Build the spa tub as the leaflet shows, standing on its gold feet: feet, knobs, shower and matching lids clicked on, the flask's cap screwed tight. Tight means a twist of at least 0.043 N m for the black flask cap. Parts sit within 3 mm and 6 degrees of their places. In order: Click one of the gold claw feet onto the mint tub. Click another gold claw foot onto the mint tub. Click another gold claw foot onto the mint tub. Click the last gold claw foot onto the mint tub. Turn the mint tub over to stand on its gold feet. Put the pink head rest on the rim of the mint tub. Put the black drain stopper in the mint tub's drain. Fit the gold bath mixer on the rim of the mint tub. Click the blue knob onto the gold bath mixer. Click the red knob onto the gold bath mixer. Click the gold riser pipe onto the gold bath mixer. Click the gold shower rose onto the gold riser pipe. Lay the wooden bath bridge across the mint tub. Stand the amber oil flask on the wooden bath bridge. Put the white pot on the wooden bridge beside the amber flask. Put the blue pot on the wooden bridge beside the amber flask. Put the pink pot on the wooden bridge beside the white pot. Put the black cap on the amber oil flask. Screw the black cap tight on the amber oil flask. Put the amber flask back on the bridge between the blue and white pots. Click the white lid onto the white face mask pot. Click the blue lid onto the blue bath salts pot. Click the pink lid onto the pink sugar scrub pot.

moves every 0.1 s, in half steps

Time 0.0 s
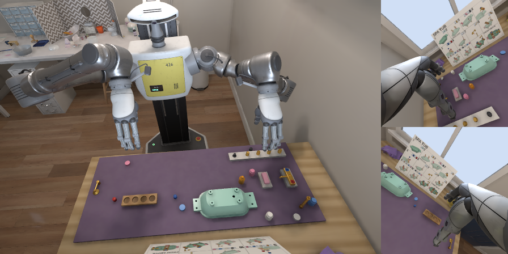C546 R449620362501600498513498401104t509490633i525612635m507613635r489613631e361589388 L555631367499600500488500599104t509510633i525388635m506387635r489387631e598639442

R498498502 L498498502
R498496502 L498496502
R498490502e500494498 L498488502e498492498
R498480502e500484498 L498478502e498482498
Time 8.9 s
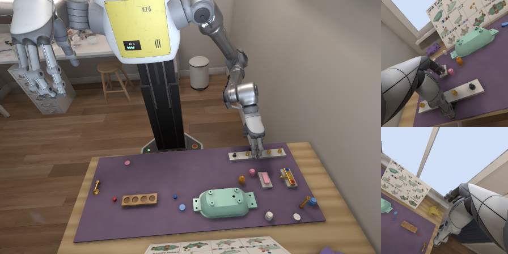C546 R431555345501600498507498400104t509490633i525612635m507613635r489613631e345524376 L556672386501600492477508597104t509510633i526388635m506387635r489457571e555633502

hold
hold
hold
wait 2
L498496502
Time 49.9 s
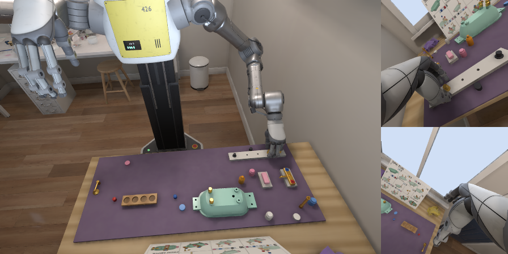C546 R431555345501600498507498400104t509490633i525612635m507613635r489613631e345523376 L581684387500600492494508600032t515474634i526425635m507425635r489456571e572619502

Lt501496500i500504500m500505500
Lm500505500
Lt501497500i500504500m500505500
Lt500497500i500504500m500505500
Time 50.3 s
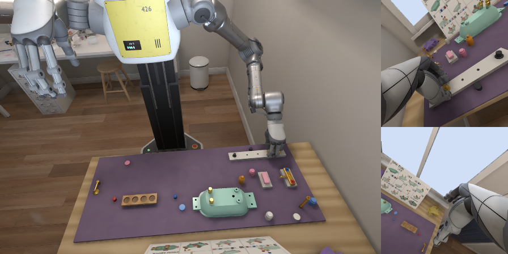C546 R431555345501600498507498400104t509490633i525612635m507613635r489613631e345523376 L581684387500600492494508600022t515469634i526430635m507432636r489456571e572619502

Lt500497500i500504500m500505500
Lt500497500i500504500m500505499
Lt501497500i500504500m500505500
Lt501497500i500504500m500505500
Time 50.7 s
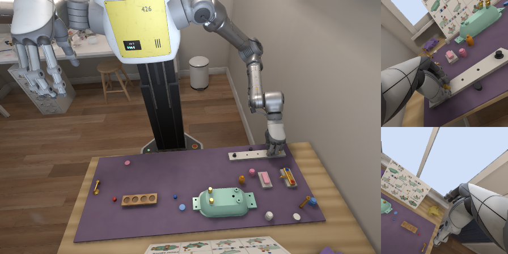C546 R431555345501600498507498400104t509490633i525612635m507613635r489613631e345523376 L581684387500600492494508600013t516466634i526435635m507438635r489456571e572619502

Lt501496500i500504500m500504500
Li500504500m500500499
Lt500501500i500504500
Li500505500
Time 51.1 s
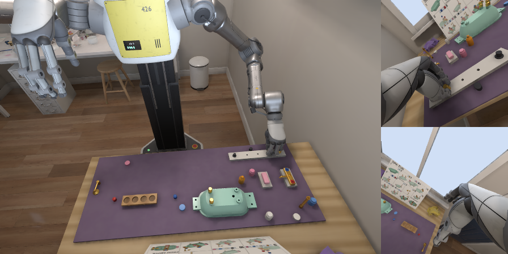C546 R431555345501600498507498400104t509490633i525612635m507613635r489613631e345523376 L581684387500600492494508600009t516464634i526440635m507438635r489456571e572619502

Li500505500
Lt500498500i499500500
Lt501493499i499501499m500502500r500500498
Lt501494499m500501500r500500497
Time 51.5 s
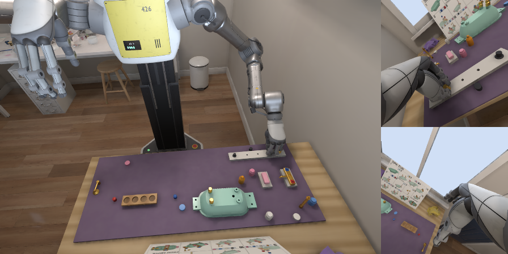C546 R431555345501600498507498400104t509490633i525612635m507613635r489613631e345523376 L581684387500600492494508600007t516463634i525441635m507439635r489456570e572619502

L500496502t500495499i500503499m500502500r500500497
L498490502t500495499i499504499m500503499r500500497
L498482502500502500500t500494498r500500497
L498472500t500492498i499504499m500504498r500500497
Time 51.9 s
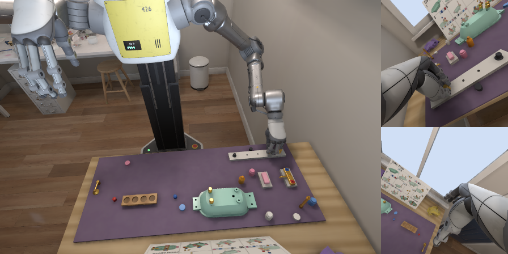C546 R431555345501600498507498400104t509490633i525612635m507613635r489613631e345523376 L581682387500600492494508600006t516463634i525442635m507439635r489456566e573618503

L494462496500506500500t500492498m500504498r500500497
L487454487500510500500t500492498r500499497
L476446472500512500500t500492498m499505498r500499497
L464444453500514500500t500492498
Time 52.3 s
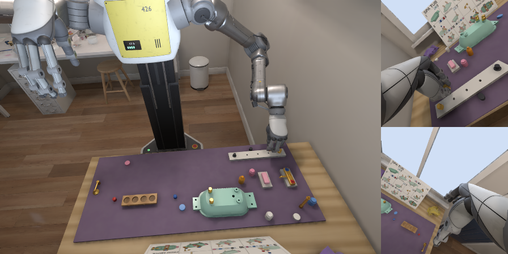C546 R431555345501600498507498400104t509490633i525612635m507613635r489613631e345523376 L577672383499600492502508600005t516462634i525442635m507440635r489455563e578612500

L453448440500516500500t500493498r500499498
L445454429500516500500t500492498m500505498
L442460425500516502500t500492498r500499498
L440464423498516502500t500491497i499504498
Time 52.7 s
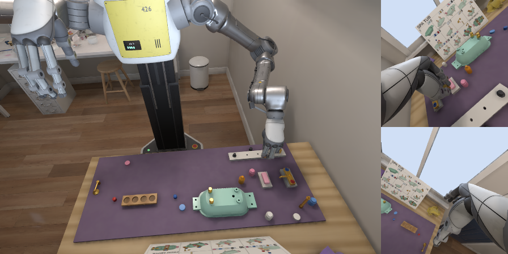C546 R431555345501600498507498400104t509490633i525612635m507613635r489613631e345523376 L566663367498600493514508599005t516462634i525442635m506440635r489454561e583612485

L438472423498516500500t500490497i499505498m500506497
L438476423500516500500t500489497r500499500
L438480421500516500500t500489497m500507497
L438484421498516500500t500489497
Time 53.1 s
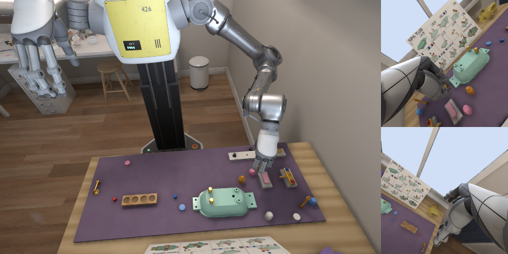C546 R431555345501600498507498400104t509490633i525612635m507613635r489613631e345523376 L554659352498600493524507597004t517462634i526443635m507440635r489453560e583614466

L436490423498516502500t500489497
L436494423500516502500t499489496
L442502427500518500500t499489496m499508496
L445510433498518500500t499490497
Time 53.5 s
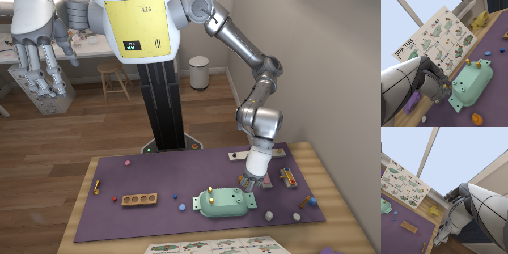C546 R431555345501600498507498400104t509490633i525612635m507613635r489613631e345523376 L541659335496600494536507593004t517461634i526443635m507440635r489453560e578615446

L458518448498514500500t499490497
L474524470498512500500t499490497
L487526487498508500500t499489497i499504499
L496520498t499489497
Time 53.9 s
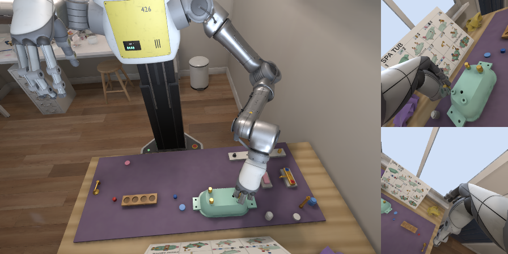C546 R431555345501600498507498400104t509490633i525612635m507613635r489613631e345523376 L535665326496600494545507589004t517462634i526443635m506440635r489453560e573617437

L498514502t499491497i499503499m500507497
Lt499493498i499502499m500506497
L498502502t498493498
Lt498492498
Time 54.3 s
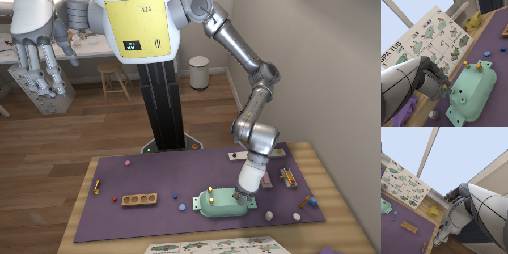C546 R431555345501600498507498400104t509490633i525612635m507613635r489613631e345523376 L535666326496600493544508589005t516462634i525443635m507440635r489453560e572618437

Lt498492498
Lt498492498
Lt498492498
Lt498492498
Lt498492498
Lt498492498
Lt498492497
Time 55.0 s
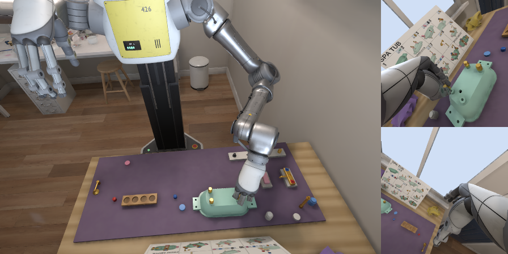C546 R431555345501600498507498400104t509490633i525612635m507613635r489613631e345523376 L535666326496600493544508589005t516462635i525443635m507440635r489453560e572618437

L498500504t498492497
L498506504t498493497
L498508504t498493498
L498506502t497492498
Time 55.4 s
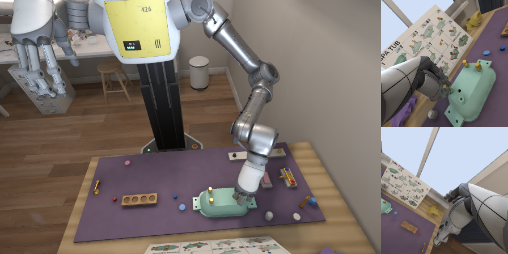C546 R431555345501600498507498400104t509490633i525612635m507613635r489613631e345523376 L534668327496600493544508589005t516462634i525443635m507440635r489453560e572618437

Lt497492498
L500500500t497492498i500502500
L500500500t497492498
L500500502t497492497
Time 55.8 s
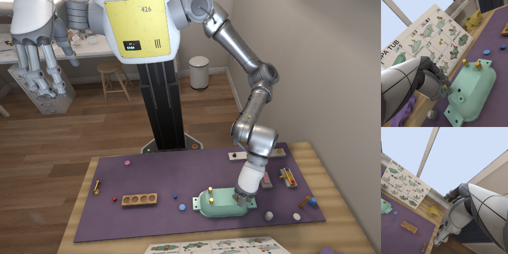C546 R431555345501600498507498400104t509490633i525612635m507613635r489613631e345523376 L535669326496600493544508589005t516462635i526443636m507440635r489453560e572618437

Lt497492497
L498500504t497492497
Lt497492498
Lt497492498
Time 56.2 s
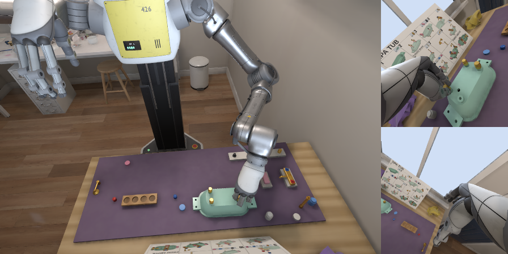C546 R431555345501600498507498400104t509490633i525612635m507613635r489613631e345523376 L535669327496600493544508589005t516462634i526443636m507440635r489453560e572619437

L498498500t497492498
Lt497492498
L500498502t497492498
Lt497492498
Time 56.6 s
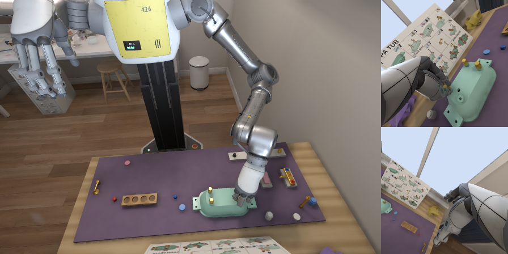C546 R431555345501600498507498400104t509490633i525612635m507613635r489613631e345523376 L535669326496600493544508589005t516462635i526443636m507440635r489453560e571619437

Lt497492497
Lt497492497
Lt497492497
L498500502t497492498
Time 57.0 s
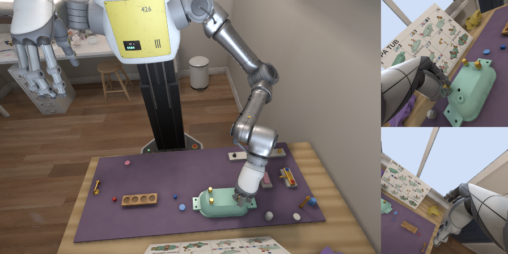C546 R431555345501600498507498400104t509490633i525612635m507613635r489613631e345523376 L535669326496600493544508589004t516462634i526443636m507440635r489453560e572619437

L498504502t497492498
L498506502t497492498
L500506502t497492498
Lt497492498
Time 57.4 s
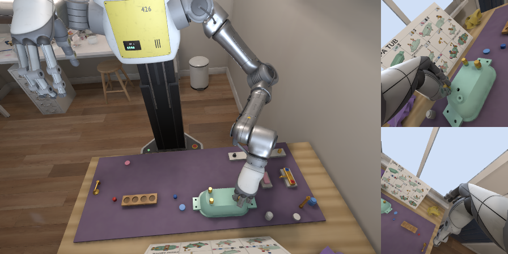C546 R431555345501600498507498400104t509490633i525612635m507613635r489613631e345523376 L535670326496600493544508589004t516462634i526443636m507440635r489453560e571619437

L498504502t497491497i499502499m500507496
Lt497490497i499503499m500508496
Lt497489496i499503498
Lt497489496m499508496
Lt497489496
Lt497489496i499503499
Lt497489497
Lt497489497
L500500502t496489497
L500496504t496489496
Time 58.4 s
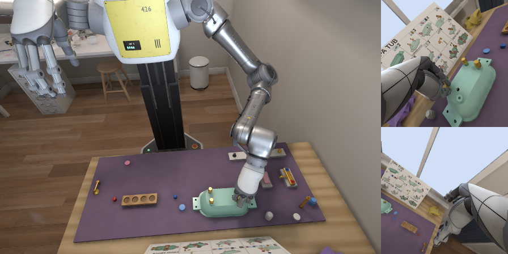C546 R431555345501600498507498400104t509490633i525612635m507613635r489613631e345523376 L535671326496600493544508589004t517462634i526443635m506440635r489453560e571619437

L500494502t496489496
L498492502t496491497i500502499
Lt497493498m500507497
Lt497493498
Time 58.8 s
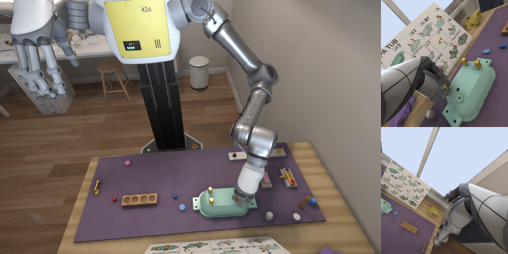C546 R431555345501600499507498400104t509490633i525612635m507613635r489613631e345523376 L535670326496600493544508589004t517462634i526443635m506440635r489453560e571619437

Lt497493498i499502500
Lt497493498
Lt497492498
Lt497492498m500506497
Lt497492498
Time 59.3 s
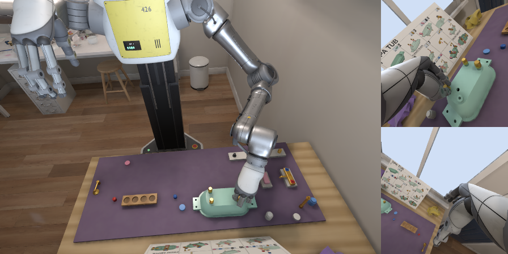C546 R431555345501600498507498400104t509490633i525612635m507613635r489613631e345523376 L535670326496600493544508589005t516462634i526443636m507440635r489453560e571619437

Lt497492498
Lt497492498
L498498502t498496499i500501500m500503499
L498502502t500500499i500501500m500501500
Lt500501500i500499500m500499500
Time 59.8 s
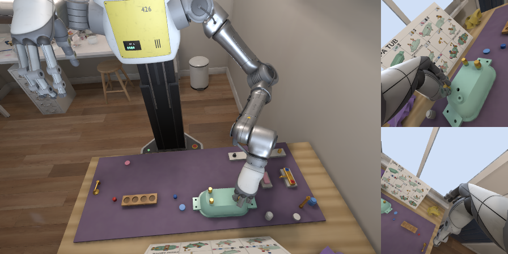C546 R431555345501600498507498400104t509490633i525612635m507613635r489613631e345523376 L535670326496600493544508589006t516463634i526443636m507439636r489453560e571619437

L498500502t500501500
Lt500501500i500498500m500499500
Lt500501500i500498500m500498500
Lt499505500i500494500m500494500
Lt499509500i500488500m500490500r500502505
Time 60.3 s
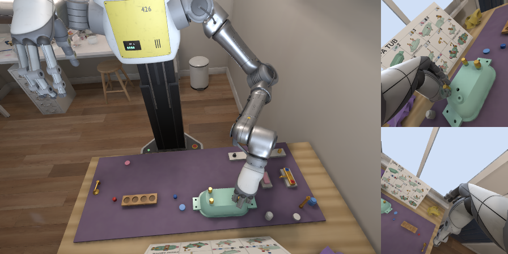C546 R431555345501600498507498400104t509490633i525612635m507613635r489613631e345523376 L534671326496600493544508589014t516466634i526438636m507435636r489453560e571619437

L500492504t498511500i500487500m500489500
L500480504t499507500i500490500r500501506
L503466508500498500500t500502500r500501506
L513454515500492500500r500501505
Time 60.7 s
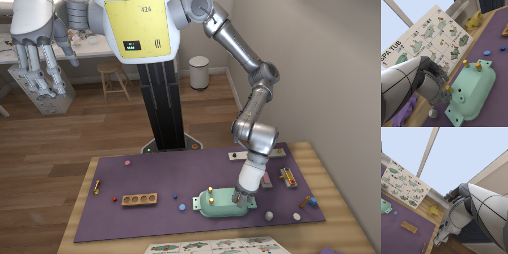C546 R431555345501600498507498400104t509490633i525612635m507613635r489613631e345523376 L535666327496600493543508590032t514474634i526426636m507425636r489456569e572618438

L530456532500488500500r500501504
L548466556500486500500
L564480573500484500500e532490575
L574490580500482500500e529490585
